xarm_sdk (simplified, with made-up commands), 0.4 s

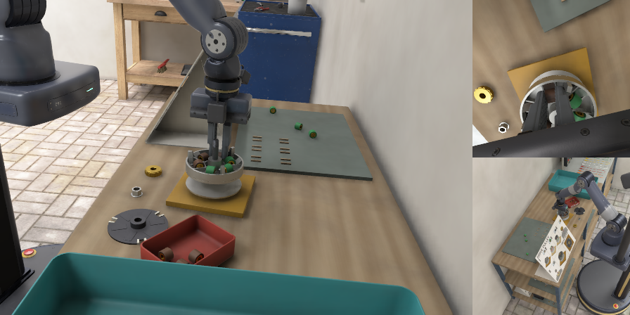R 567 -57 81, 0 0 -100, 100 9 0, 15. Base. Camera 796 -797 445, -22 87 -44, 96 28 7
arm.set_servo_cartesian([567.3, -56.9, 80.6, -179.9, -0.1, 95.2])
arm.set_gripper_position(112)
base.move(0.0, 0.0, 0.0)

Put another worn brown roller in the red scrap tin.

arm.set_servo_cartesian([567.2, -58.4, 103.9, -179.9, -0.1, 95.0])
arm.set_gripper_position(0)
